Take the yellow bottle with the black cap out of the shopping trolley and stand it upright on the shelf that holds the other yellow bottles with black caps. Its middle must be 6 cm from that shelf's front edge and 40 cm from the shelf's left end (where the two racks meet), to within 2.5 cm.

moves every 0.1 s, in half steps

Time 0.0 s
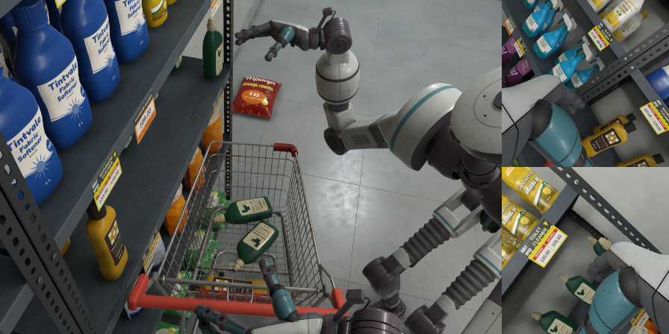C548 R517693546421514440441507580119t521487652i530630654m506630655e604797562 L507693349440516578577486562119t521513652i530370654m506370654e620780324

hold
R494502491504498501500t500503501i500497501m500496500
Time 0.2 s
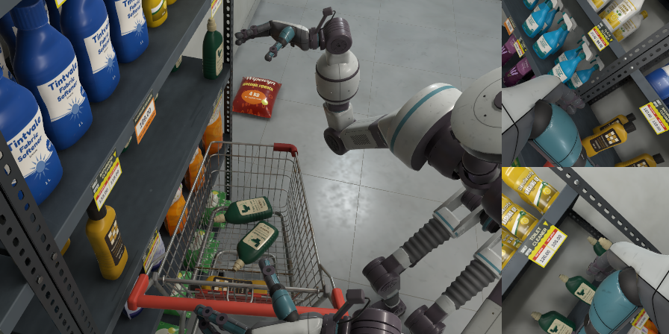C548 R517693546421514440440507580119t521487652i530629654m506630655e604797562 L507693349440516578577486562119t521513652i530370654m506370654e620780324

R484508477510494499500t500507501i500493501m500493500
R470514458516490500500t500510501i500490501m500490500
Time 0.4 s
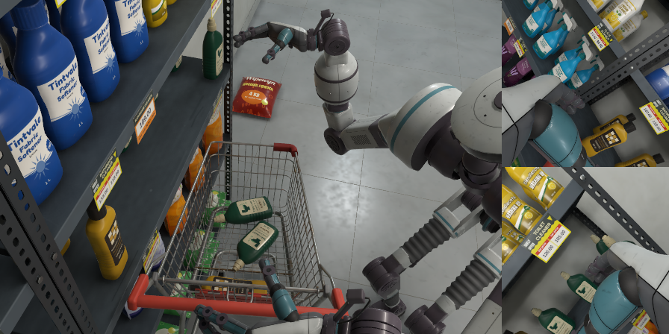C548 R515695543423517439438504579112t521492653i530623655m506625654e604797562 L507693349440516578577486562119t521513652i530370654m506370654e620780324

R460518444523486500500t500510500i500490500m500490500
R455522431527484501500t500510500i500491500m500489500
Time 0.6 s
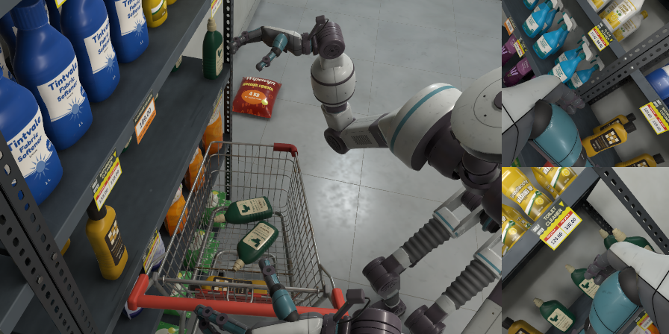C548 R510697537426522436434497575098t522499653i530617655m506618654e604796563 L507693349440516578577486562119t521513652i530370654m506370654e620780324

R452528422532482502500t500501500i500501500m500499500
R452532415533480501500t500511501i500494500m500496500
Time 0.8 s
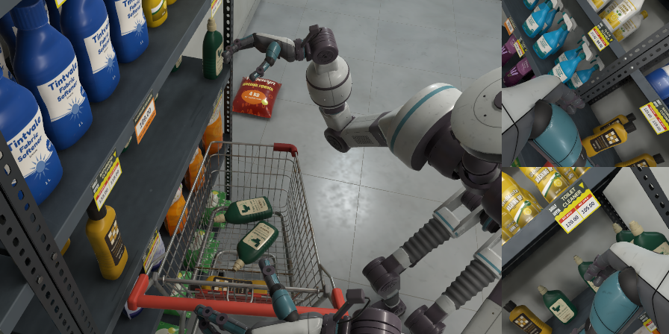C548 R507699530429527435431490572093t522501653i530615655m506615654e604795564 L507693349440516578577486562119t521513652i530370654m506370654e620780324

R453534411533478501500t500503500i500499500m500498500
R457536410532476502500t500503500i500497500m500495500
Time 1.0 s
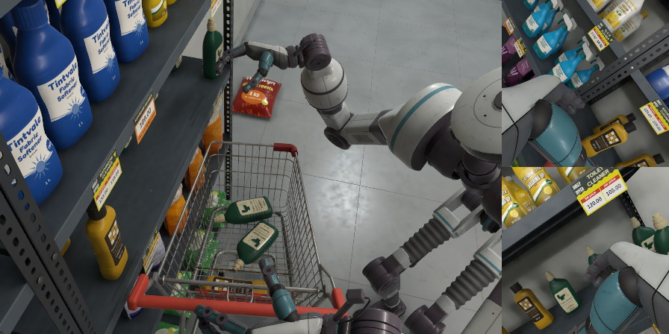C548 R501704519435537433424480562087t522506654i530613655m506613654e604793566 L507693349440516578577486562119t521513652i530370654m506370654e620780324

R459538408532476502500t500501500i500499500m500499500
R463540407532476502500t500515500i500490500m500495500
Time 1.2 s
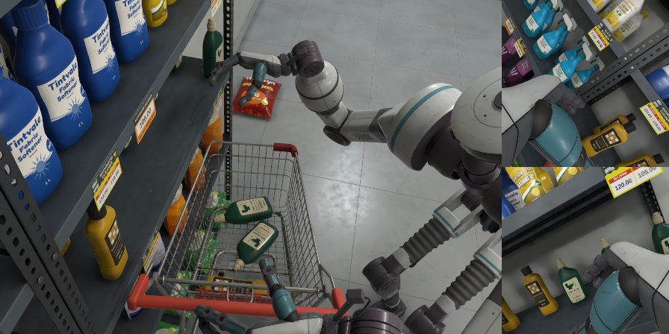C548 R498708509441544433420472553085t522507654i530612655m506612655e603791568 L507693349440516578577486562119t521513652i530370654m506370654e620780324

R464544406530474502500t500499500i500501500m500499500
R466546405530474504500t500497500i500501500m500499500
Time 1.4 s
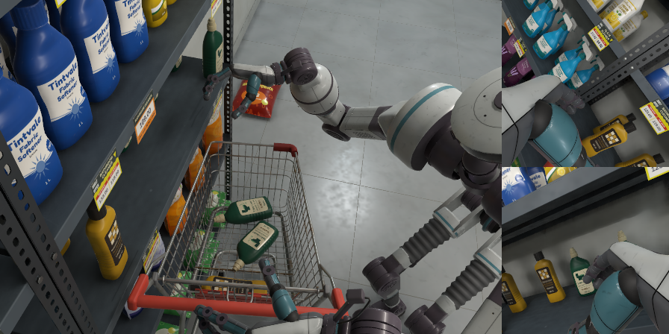C548 R494713500446551433416467542079t521511654i530610655m506610655e601788570 L507693349440516578577486562119t521513652i530370654m506370654e620780324

R468548405528474505500t500492499m500501500
R472550404528472505500e478462525
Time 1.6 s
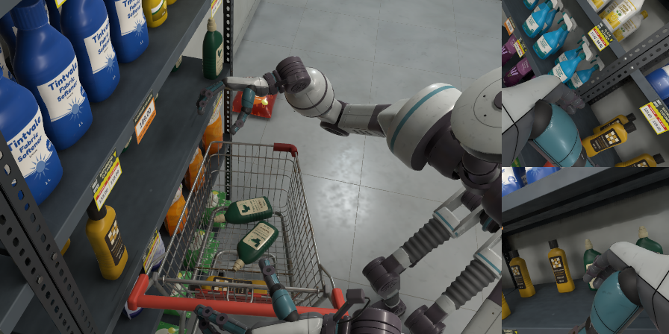C548 R492717492450555433414462533083t521507654i530611655m506610654e598785572 L507693349440516578577486562119t521513652i530370654m506370654e620780324

R475554405526470505500e475460523
R477556407525470508500e474462519
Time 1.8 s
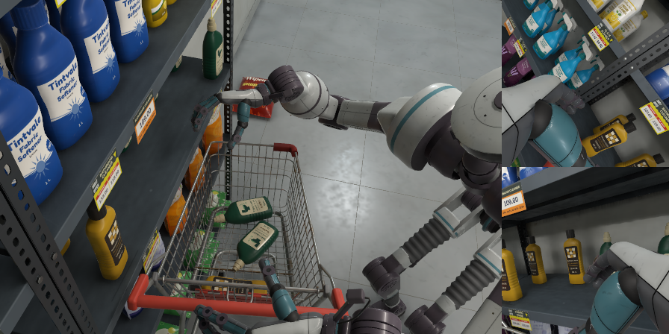C548 R490724480457562434411457517085t521505653i530610655m506610655e596780575 L507693349440516578577486562119t521513652i530370654m506370654e620780324

R480558408523470510500e471464516
R482560410524470512500
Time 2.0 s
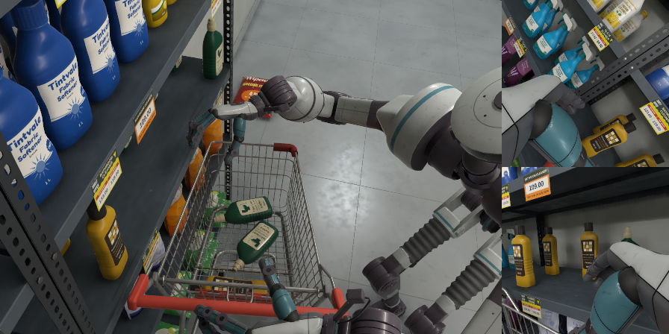C548 R488731471462567436412453504085t521505653i530610655m506610654e593776577 L507693349440516578577486562119t521513652i530370654m506370654e620780324

R484562411522470513500
R487564414520468513500
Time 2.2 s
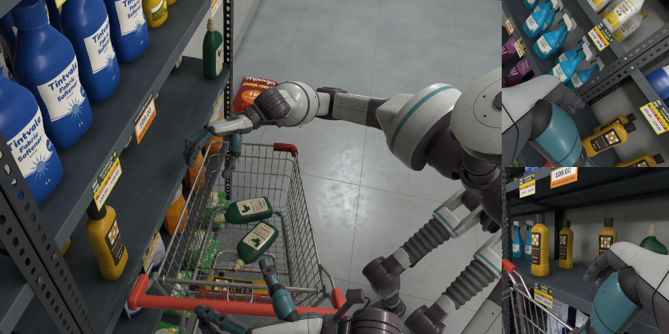C548 R487737461465570438414449491085t521505653i530610655m506610654e589772578 L507693349440516578577486562119t521513652i530370654m506370654e620780324

R490566418518468514500
R494570423516468514500
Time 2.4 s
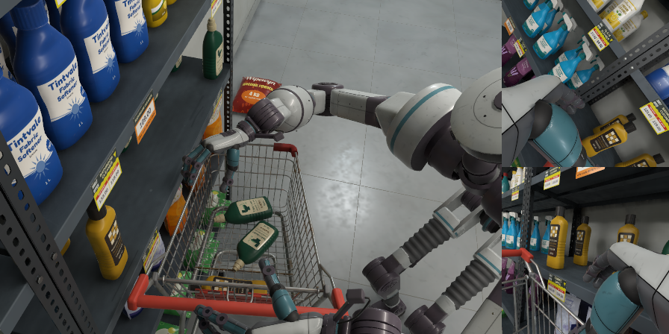C548 R486744453469573439419446477085t521505653i530610655m506610654e585768579 L507693349440516578577486562119t521513652i530370654m506370654e620780324

R499572426515468517500
R502574431515466517500
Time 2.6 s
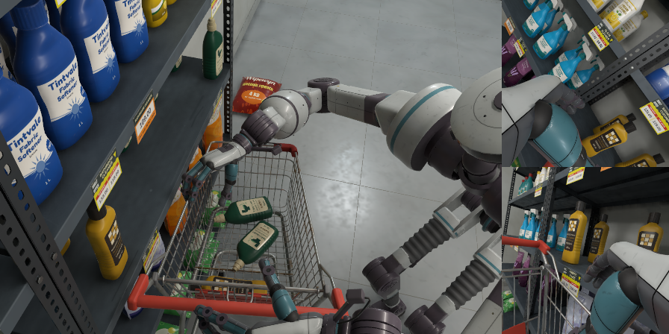C548 R486752446471574440425443465085t521505653i530610655m506610654e582764580 L507693349440516578577486562119t521513652i530370654m506370654e620780324

R505574434513466519500
R509578440513468519500
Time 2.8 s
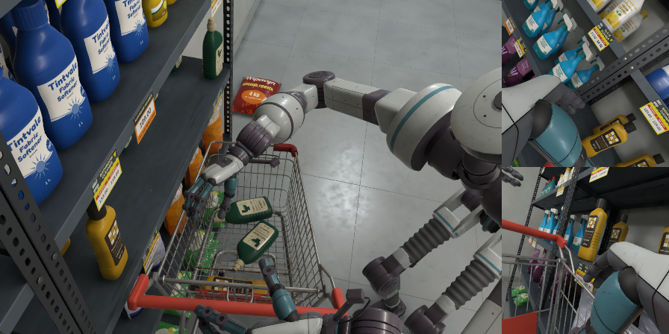C548 R487760439473576440434440454085t521505653i530610655m506610654e578758580 L507693349440516578577486562119t521513652i530370654m506370654e620780324

R512582445511468520500
R518586450513468519500
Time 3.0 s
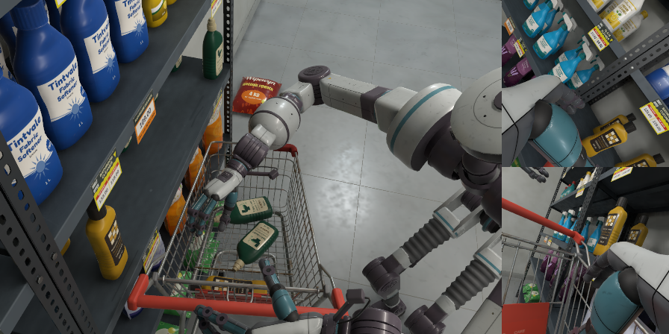C548 R489768434474577441444438444085t521505653i530610655m506610654e573754580 L507693349440516578577486562119t521513652i530370654m506370654e620780324

R522590457513468519500
R526590464513470519500
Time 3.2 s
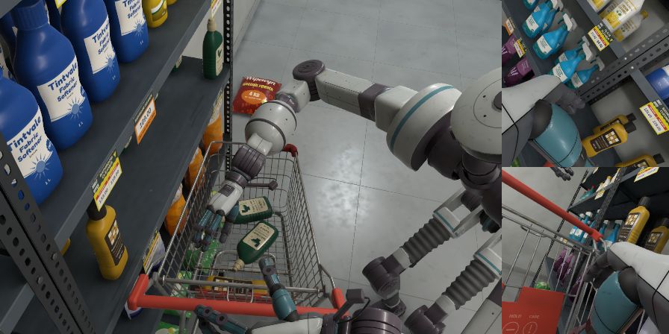C548 R491775430475578442452438438085t521505653i530610655m506610654e568748579 L507693349440516578577486562119t521513652i530370654m506370654e620780324

R527586476512474515500e460454490
R528582482512476513500e464460489
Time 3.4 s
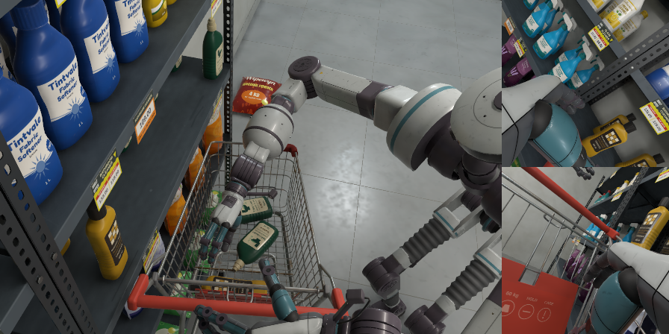C548 R494787427476579443464439430085t521505653i530610655m506610654e564744578 L507693349440516578577486562119t521513652i530370654m506370654e620780324

R532582489513478511500e468466488
R534582495517480510500e468464488
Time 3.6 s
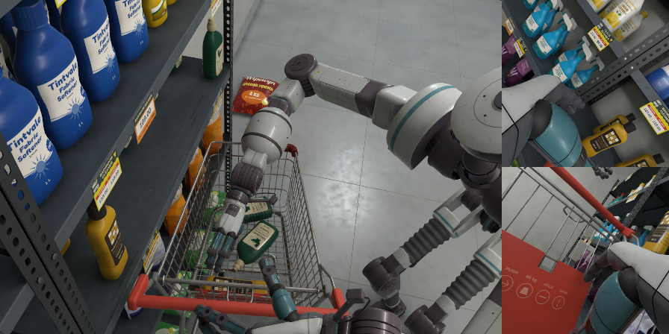C548 R498795426477581446473441424085t521505653i530610655m506610654e561741577 L507693349440516578577486562119t521513652i530370654m506370654e620780324

R540586502520482507500e472472487
R543590507524482504500e480488489
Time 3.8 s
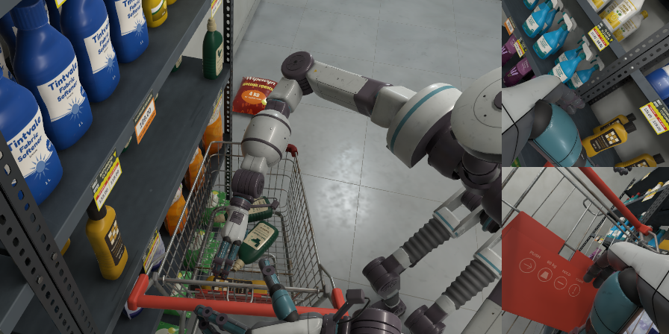C548 R502804427477584450479446419085t521505653i530610655m506610654e558738576 L507693349440516578577486562119t521513652i530370654m506370654e620780324

R549594512531482498500
R545590515533482493500
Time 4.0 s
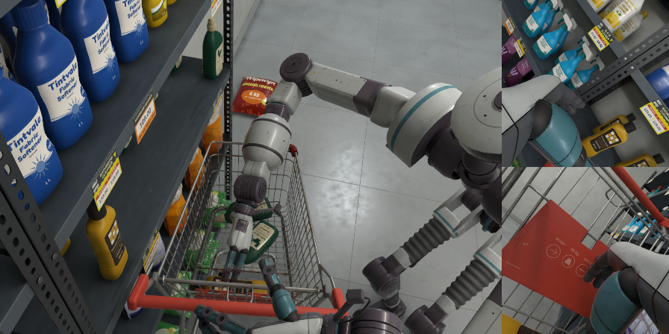C548 R507814429481589458484455412085t521505653i530610655m506610654e557739574 L507693349440516578577486562119t521513652i530370654m506370654e620780324

R535576515535486491500
R524558512530488490500
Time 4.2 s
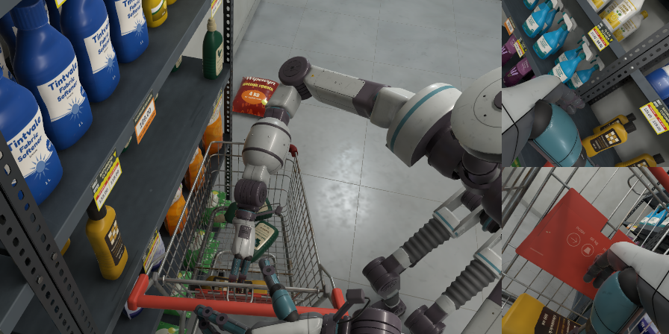C548 R510822431485594468487467407085t521505653i530610655m506610654e557741573 L507693349440516578577486562119t521513652i530370654m506370654e620780324

R514540505526492489500
R504528501520492490500
